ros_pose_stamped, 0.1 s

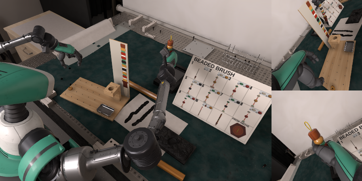R 736 -139 1127, 32 91 -25, 95 -31 8, 0, tips 53 85 79, 21 46 75, 6 40 65, -10 36 61, -28 89 109. L 447 220 1033, 0 0 -100, -89 46 0, 56, tips 15 -11 124, 24 -82 125, 6 -82 125, -10 -40 66, -21 -39 59. Base. Camera 45 -598 1706, 52 47 -72, 66 -75 -1
right_pose: {position: {x: 0.7357, y: -0.1395, z: 1.1270}, orientation: {x: -0.626, y: -0.484, z: -0.511, w: 0.335}}
right_gripper: {position: 0.0000}
right_thumb: {thumb_x: 0.0525, thumb_y: 0.0850, thumb_z: 0.0786}
right_index: {index_x: 0.0211, index_y: 0.0463, index_z: 0.0755}
right_middle: {middle_x: 0.0055, middle_y: 0.0395, middle_z: 0.0653}
right_ring: {ring_x: -0.0096, ring_y: 0.0365, ring_z: 0.0608}
right_little: {little_x: -0.0277, little_y: 0.0888, little_z: 0.1088}
left_pose: {position: {x: 0.4474, y: 0.2198, z: 1.0335}, orientation: {x: 0.520, y: -0.854, z: 0.000, w: 0.000}}
left_gripper: {position: 0.0558}
left_thumb: {thumb_x: 0.0148, thumb_y: -0.0114, thumb_z: 0.1243}
left_index: {index_x: 0.0240, index_y: -0.0824, index_z: 0.1253}
left_middle: {middle_x: 0.0063, middle_y: -0.0819, middle_z: 0.1251}
left_ring: {ring_x: -0.0097, ring_y: -0.0399, ring_z: 0.0662}
left_little: {little_x: -0.0214, little_y: -0.0393, little_z: 0.0594}
base: {forward: 0.0000, left: 0.0000, turn_left: 0.000}

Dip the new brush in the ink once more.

right_pose: {position: {x: 0.7070, y: -0.1637, z: 1.1215}, orientation: {x: -0.607, y: -0.509, z: -0.492, w: 0.361}}
right_thumb: {thumb_x: 0.0501, thumb_y: 0.0873, thumb_z: 0.0772}
right_index: {index_x: 0.0207, index_y: 0.0460, index_z: 0.0748}
right_middle: {middle_x: 0.0049, middle_y: 0.0400, middle_z: 0.0634}
right_ring: {ring_x: -0.0104, ring_y: 0.0388, ring_z: 0.0577}
right_little: {little_x: -0.0273, little_y: 0.0889, little_z: 0.1089}
left_pose: {position: {x: 0.4472, y: 0.2199, z: 1.0335}, orientation: {x: 0.521, y: -0.854, z: 0.000, w: 0.000}}
left_gripper: {position: 0.0555}
left_thumb: {thumb_x: 0.0145, thumb_y: -0.0116, thumb_z: 0.1245}
left_middle: {middle_x: 0.0067, middle_y: -0.0817, middle_z: 0.1253}
left_ring: {ring_x: -0.0104, ring_y: -0.0403, ring_z: 0.0656}
left_little: {little_x: -0.0211, little_y: -0.0395, little_z: 0.0595}
base: {forward: -0.0001, left: 0.0000, turn_left: 0.000}
